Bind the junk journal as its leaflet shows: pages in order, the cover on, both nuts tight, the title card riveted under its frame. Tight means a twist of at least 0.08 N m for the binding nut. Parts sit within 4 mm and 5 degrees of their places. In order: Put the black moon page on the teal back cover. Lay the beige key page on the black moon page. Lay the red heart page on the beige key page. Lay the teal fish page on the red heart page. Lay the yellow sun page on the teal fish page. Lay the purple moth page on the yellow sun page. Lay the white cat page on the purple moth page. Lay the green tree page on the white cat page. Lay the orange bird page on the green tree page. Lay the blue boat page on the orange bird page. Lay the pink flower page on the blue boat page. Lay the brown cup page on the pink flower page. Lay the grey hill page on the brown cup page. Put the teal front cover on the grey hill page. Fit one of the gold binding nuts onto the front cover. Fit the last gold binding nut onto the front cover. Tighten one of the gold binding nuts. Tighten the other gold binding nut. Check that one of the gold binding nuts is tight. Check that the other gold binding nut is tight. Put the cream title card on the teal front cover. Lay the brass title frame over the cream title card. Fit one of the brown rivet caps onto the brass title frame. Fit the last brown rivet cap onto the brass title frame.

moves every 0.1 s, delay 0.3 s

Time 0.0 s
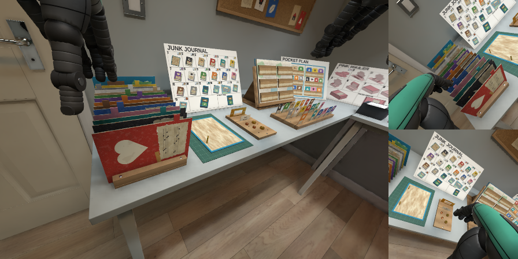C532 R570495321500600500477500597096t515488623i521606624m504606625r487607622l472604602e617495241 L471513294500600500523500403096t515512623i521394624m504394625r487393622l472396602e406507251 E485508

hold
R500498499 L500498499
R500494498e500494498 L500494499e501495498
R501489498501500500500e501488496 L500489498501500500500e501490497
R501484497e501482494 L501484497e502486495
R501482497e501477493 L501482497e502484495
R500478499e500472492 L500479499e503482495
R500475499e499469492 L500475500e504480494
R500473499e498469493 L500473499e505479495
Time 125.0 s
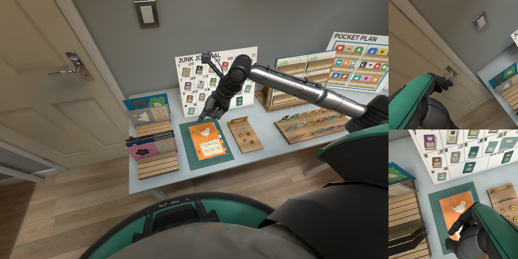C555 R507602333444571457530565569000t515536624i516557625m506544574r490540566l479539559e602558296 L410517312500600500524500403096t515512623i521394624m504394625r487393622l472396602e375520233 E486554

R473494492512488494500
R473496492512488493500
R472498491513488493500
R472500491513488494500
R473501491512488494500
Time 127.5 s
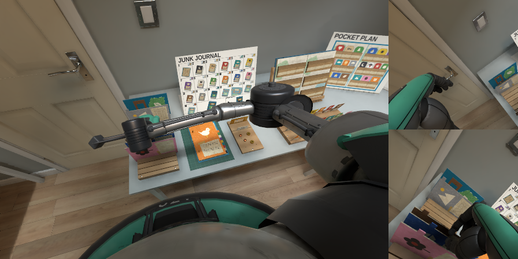C555 R458613320499600507475493597000t515536624i516557625m506544574r490540566l479539559e549563313 L410517312500600500524500403096t515512623i521394624m504394625r487393622l472396602e375519233 E486554

R500502500
R500501500
Rt500502500i500497500
Rt500504500i501495500
Ri501495500
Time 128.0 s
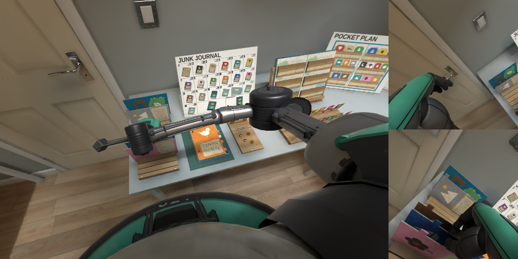C555 R458617320498600507475493597000t515536624i516557625m506544574r490540566l479539559e549565312 L410517312500600500524500403096t515512623i521394624m504394625r487393622l472396602e375520233 E486554

Rt500504500i501495499
R500497500t500501500i500498499
R500487500t501505498i501495498m500500499r500500499l500500499
R500474500t501508497i501492497m500500497r500500497l501500497e499489506
R500460501e498483508
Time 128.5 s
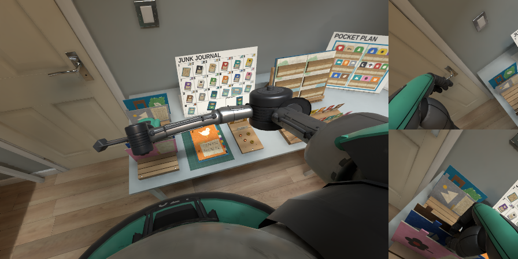C555 R458616320498600507475493597000t515539625i517553626m506544574r490540566l479539559e549565312 L410517312500600500524500403096t515512623i521394624m504394625r487393622l472396602e375519233 E486554

R499449501i501492497m500500497r500500497l501501497e496480509
R500443499m500500497r500500497e494479508
R502444498m500500497l500500498e495480507
R509450501497503502500m500500497r500500497l500500498e502483506
R516461505493506503500e512482507
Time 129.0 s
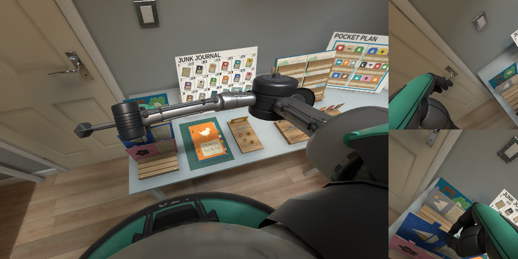C556 R458597320498600507475493597000t515540624i517552625m507544571r490540562l479539556e548558315 L410517312500600500524500403096t515512623i521394624m504394625r487393622l472396602e375519233 E486554

R524481508489509505500m500500497r500501497l500501498e524488505
R530498510487511506500e533500500
R532508512487512506500m500500497l500501498e537510495
R531509511487513507500r500501499e536512492
R531508509486513507500
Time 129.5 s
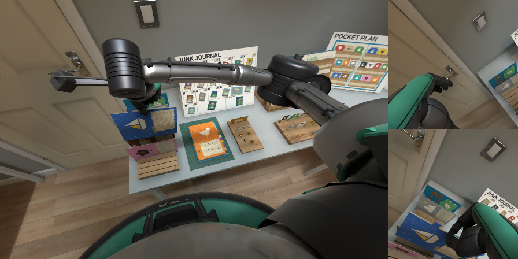C556 R468579322491599493487505599000t515540624i517552625m507544566r490541558l479540552e557550318 L410517312500600500524500403096t515512623i521394624m504394625r487393622l472396602e375519233 E486554

R531508508486512506500m500501499r499501499l500501499
R531508510487512506500
R532508511487512507500
R532508510486512507500
R531509509486512507500
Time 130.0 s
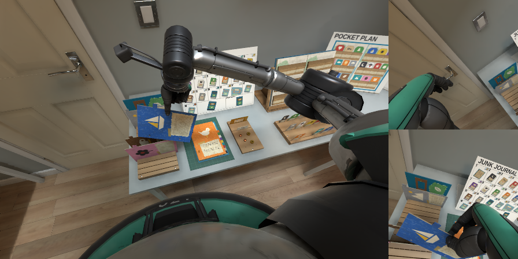C555 R482583326476594475506527596000t515540624i517552625m507545563r490542556l478542551e572555314 L410517312500600500524500403096t515512623i521394624m504394625r487393622l472396602e375520233 E486554

R530510508487512506500
R529511508487512506500
R527512507487511506500
R526513507487511506500
R525514507487512506500
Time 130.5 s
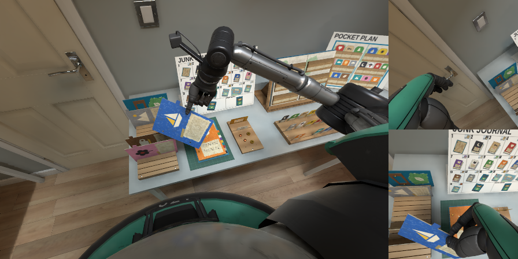C556 R498587330457581461522552583000t515540624i517552625m507545563r490542556l478542551e590558305 L410517312500600500524500403096t515512623i521394624m504394625r487393622l472396602e375520233 E486554

R524516507487512507500
R523518507488511507500
R522520507488511506500
R520521506488511506500
R519521505488511506500
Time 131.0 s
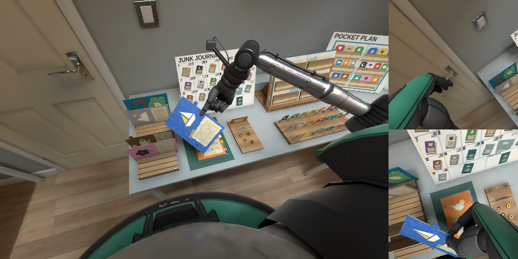C556 R511595334439564454530573562000t515540624i517552625m507545563r490542556l478542551e603557294 L410517312500600500524500403096t515512623i521394624m504394625r487393622l472396602e375520233 E486554

R519522504488511506500
R519523504488512506500
R518524505488511506500
R516525504488511506500
R514527503488511506500
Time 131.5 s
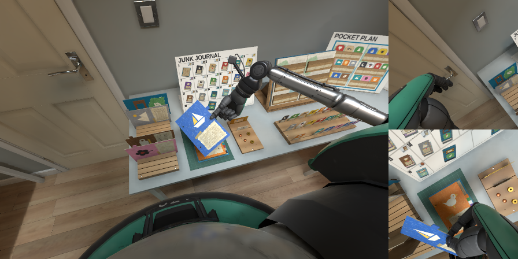C556 R521606337423546456531588537000t515540624i517552625m507545563r490542556l478542551e609557287 L410517312500600500524500403096t515512623i521394624m504394625r487393622l472396602e375520233 E486554

R512528501489511506500
R511529501489511506500
R511529501489510506500
R509525501490509505500
R507520501492508504500
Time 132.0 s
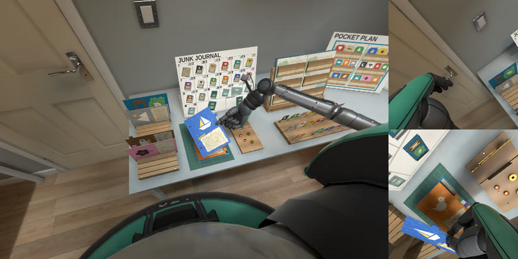C556 R528619339410527465525596511000t515540624i517552625m507545563r490542556l478542551e610560283 L410517312500600500524500403096t515512623i521394624m504394625r487393622l472396602e375520233 E486554

R506514501494506502500
R504510501496504502500
hold
hold
hold
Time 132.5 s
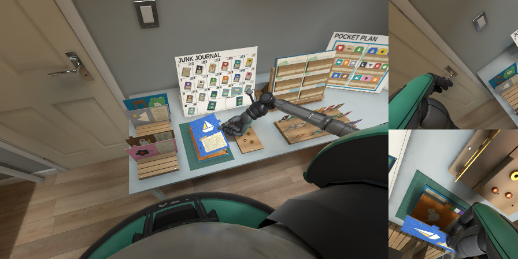C556 R532630340404515475517598493000t515540624i517552625m507545563r490542556l478542551e608566281 L410517312500600500524500403096t515512623i521394624m504394625r487393622l472396602e375520233 E486554

hold
R499505499
R498509498
R498510499
R499507500
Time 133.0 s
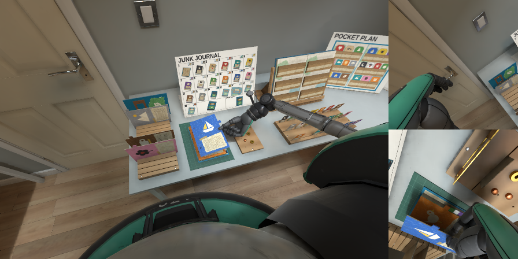C555 R532632340404514476517598492000t515540624i517552625m507545563r490542556l478542551e607567281 L410517312500600500524500403096t515512623i521394624m504394625r487393622l472396602e375520233 E486554

R499505500
R498505499
R498504499
R498504499
R499505499
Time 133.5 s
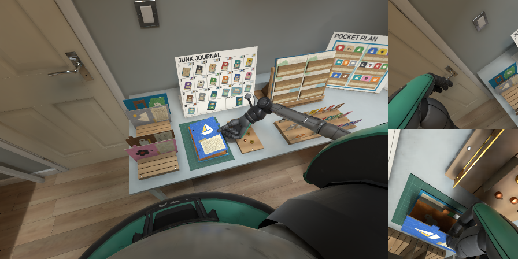C556 R531635340404514476517598492000t515540624i517552625m507545563r490542556l478542551e606569281 L410517312500600500524500403096t515512623i521394624m504394625r487393622l472396602e375520233 E486554

R500506499
hold
R500501500
hold
Rt501508497i501494498r500501500
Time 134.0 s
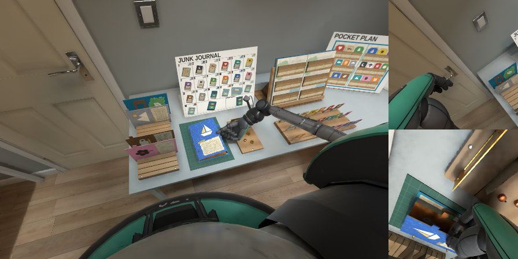C556 R531638339404514476517598492000t515540624i517552625m507545563r490542556l478542551e605570281 L410517312500600500524500403096t515512623i521394624m504394625r487393622l472396602e375519233 E486554

Rt501506498i501495499
Rt500502499i500498499
Rt500499500i500500499r500499500
Rt500499500i500501499
Rt500498500i500502500
Rt500498500i499503500
Rt500497500i499503500
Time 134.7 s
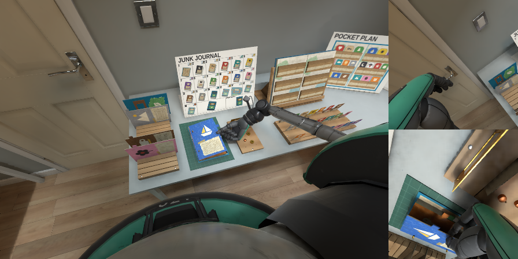C556 R531638339404514476517598492000t515539624i516553625m507545563r490543556l478542551e605570281 L410517312500600500524500403096t515512623i521394624m504394625r487393622l472396602e375520233 E486554

Rt500498500
R501499500i500501500
R505499501
R511496502500499500500
R515488504502497499500
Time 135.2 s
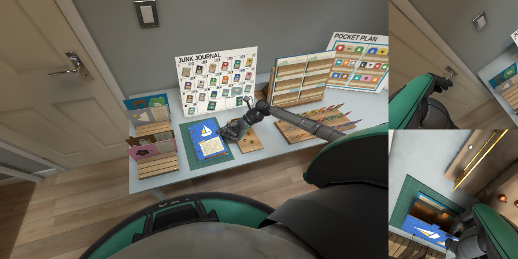C556 R531638339404514476517598492000t515536624i516556625m507545563r490542556l478542551e605570281 L410517312500600500524500403096t515512623i521394624m504394625r487393622l472396602e375520233 E486554

R514478504506495497500
R505470501509492495500i500501500m500500502r500500501l500499501
R494467498512489494500i499502500m500501504r500498503l501497503
R486469496513488494500t500499500m500499507r500499506l500499504
R482472495513488493500m500500504l501499503
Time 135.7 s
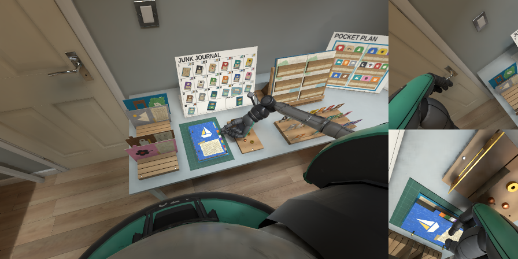C556 R536633340405517473519598496001t515535624i516557625m507545563r490542556l478542551e607567281 L410517312500600500524500403096t515512623i521394624m504394625r487393622l472396602e375519233 E486554

R478475493513487493500i500501500m500498505r500500503l501500505
R475476492513487494500m500499504r500500502
R474478491513488494500r500500502l500500504
R473479490513488493500m499500502r500500502l500500502
R473479489513488493500r500500502
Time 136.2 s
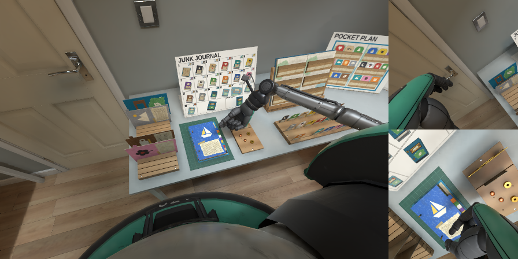C555 R528617337418539459529592527002t515534624i516559625m507544571r490540563l479539557e611559283 L410517312500600500524500403096t515512623i521394624m504394625r487393622l472396602e375520233 E486554

R473479489513488494500
R473479490513488494500r500500501
R472481491513488493500e485503517
R473483491513488493500
R473484490513488494500
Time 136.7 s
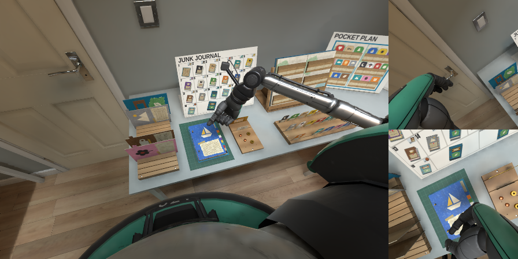C555 R516608332432557454531579553002t515535624i516559625m506543574r490540565l479539560e608559287 L410517312500600500524500403096t515512623i521394624m504394625r487393622l472396602e375520233 E486554

R473487490513488494500
R472489490513488493500
R472491490513488493500
R472493490513488493500
R472495490513488494500
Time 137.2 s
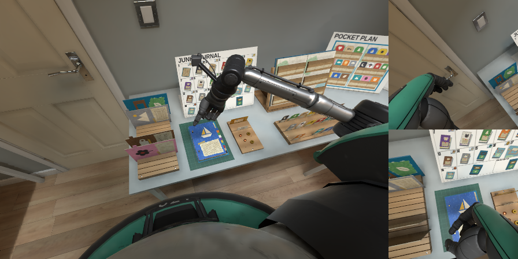C555 R502600327450576457525560576002t515535624i516559625m506543574r490540566l479539560e598562296 L410517312500600500524500403096t515512623i521394624m504394625r487393622l472396602e375520233 E486554

R472497490513488494500
R472499489513488493500
R473501489513489493500
R474503489513489494500
R474504490513488494500e470497511
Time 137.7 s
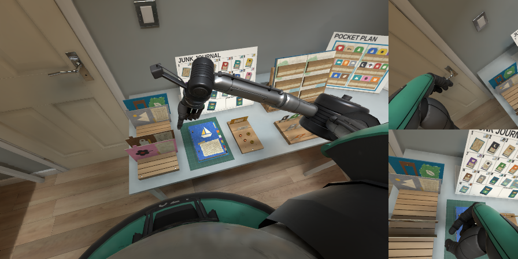C555 R488597323470590469512536592002t515535624i516559625m506543574r490540566l479539560e582565305 L410517312500600500524500403096t515512623i521394624m504394625r487393622l472396602e375520233 E486554

R474504490513488493500e469495510
R474503491513488493500e468496508
R473506491513488494500e468496505
R473511490513488494500
R477516491510491496500
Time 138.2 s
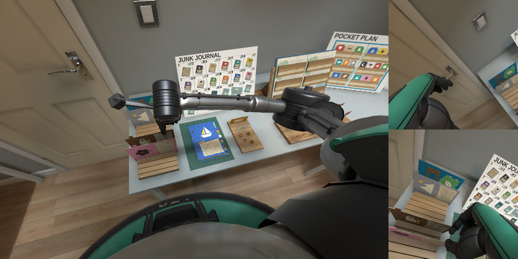C556 R474599318487598487494512599002t515535624i516559625m506543574r490540566l479539560e565564312 L410517312500600500524500403096t515512623i521394624m504394625r487393622l472396602e375519233 E486554

R483520493507494497500
R489517496
R495512498501499500500
R499507499
hold
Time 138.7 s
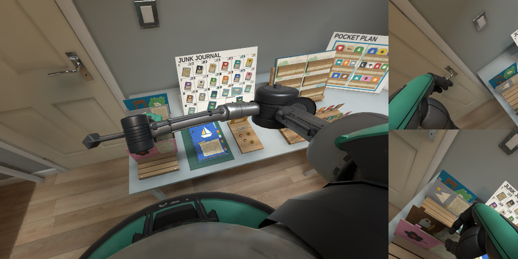C555 R461607314498600506475493597002t515535624i516559625m506543574r490540566l479539560e550565312 L410517312500600500524500403096t515512623i521394624m504394625r487393622l472396602e375519233 E486554

hold
hold
R500505500
R500510500
R501512500
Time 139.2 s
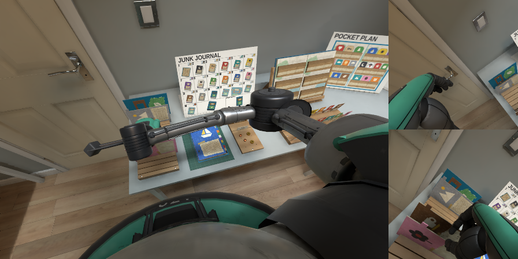C555 R460609314498600506475493597002t515535624i516559625m506543574r490540566l479539560e549566312 L410517312500600500524500403096t515512623i521394624m504394625r487393622l472396602e375520233 E486554

R500512500
R499511500e499501500
R499509499
R500507500
R500505500
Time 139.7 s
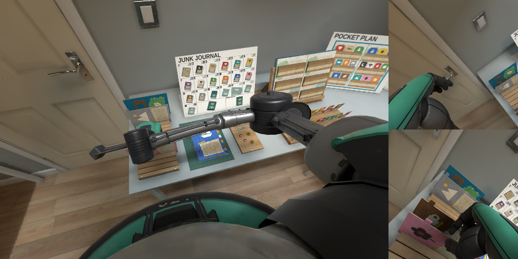C556 R460615314498600506475493597002t515535624i516559625m506543574r490540566l479539560e550567311 L410517312500600500524500403096t515512623i521394624m504394625r487393622l472396602e375519233 E486554

hold
hold
Rt501501501i500499501
Rt500504501i500497501
Ri500496500
Rt500506500i501493500
